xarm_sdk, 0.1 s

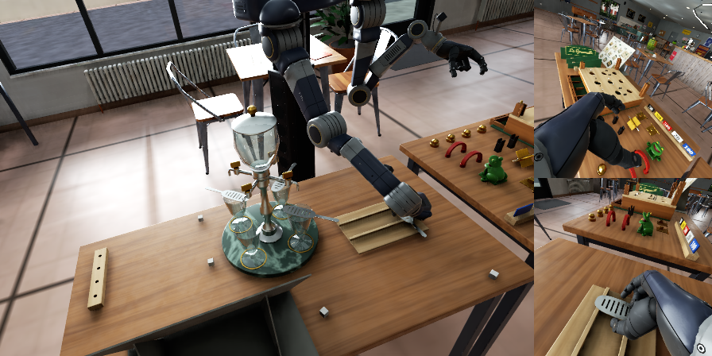R 523 -134 29, -42 17 -89, 36 93 0, 25, tips 15 19 124, 15 75 126, 6 43 74, -10 40 66, -21 39 60. L 431 325 313, 67 -46 -58, -57 -82 0, 85, tips 15 4 124, 24 -96 126, 7 -96 125, -10 -40 66, -21 -39 59. Base. Camera 867 -878 765, -65 46 -61, 63 77 -10
right.set_servo_cartesian([522.8, -134.4, 28.9, 179.7, -27.1, 158.8])
right.set_gripper_position(221)
right.move_thumb(14.7, 19.0, 124.3)
right.move_index(15.2, 74.7, 125.6)
right.move_middle(6.4, 43.2, 74.3)
right.move_ring(-10.0, 40.3, 66.4)
right.move_little(-21.1, 39.0, 59.5)
left.set_servo_cartesian([431.1, 324.9, 313.2, -179.5, -54.9, -35.2])
left.set_gripper_position(751)
left.move_thumb(15.2, 3.5, 124.3)
left.move_index(23.9, -96.3, 125.6)
left.move_middle(6.6, -96.3, 125.0)
left.move_ring(-9.7, -39.9, 66.2)
left.move_little(-21.2, -38.8, 59.2)
base.move(0.0, 0.0, 0.0)

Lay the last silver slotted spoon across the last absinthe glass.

right.set_servo_cartesian([524.0, -134.4, 21.9, 179.7, -27.0, 158.8])
right.set_gripper_position(218)
right.move_thumb(14.9, 18.8, 124.3)
right.move_index(15.2, 74.6, 124.8)
right.move_middle(6.4, 43.2, 74.4)
right.move_ring(-10.1, 40.5, 65.9)
right.move_little(-21.3, 39.4, 59.1)
left.set_servo_cartesian([431.3, 324.8, 313.1, -179.5, -54.9, -35.3])
left.set_gripper_position(747)
left.move_thumb(15.1, 2.9, 124.3)
left.move_index(23.8, -96.5, 125.6)
left.move_middle(6.5, -96.2, 125.2)
left.move_little(-21.0, -38.9, 58.5)
